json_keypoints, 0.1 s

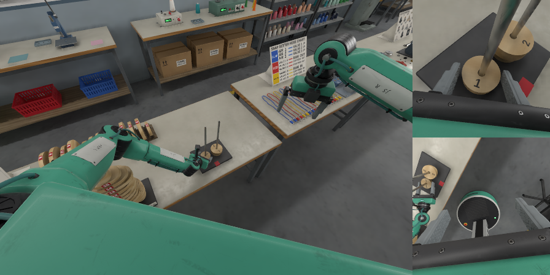R 611 -210 1233, 0 1 -100, -9 -100 -1, 110. L 619 133 777, 75 -19 -64, -25 -97 -1, 69. Base. Camera 129 16 1636, 59 13 -80, 22 -98 0
{"right": {"points": [611.5, -210.8, 1353.4, 616.7, -145.4, 1233.7, 605.6, -274.9, 1233.1]}, "left": {"points": [529.9, 156.0, 853.5, 608.1, 90.3, 776.4, 630.4, 176.7, 776.9]}, "base": [0.0, 0.0, 0.000]}

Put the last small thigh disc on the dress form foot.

{"right": {"points": [611.2, -210.6, 1353.6, 616.4, -145.2, 1233.9, 605.4, -274.8, 1233.3]}, "left": {"points": [529.9, 156.2, 853.7, 607.7, 88.6, 776.6, 631.0, 178.8, 777.3]}}
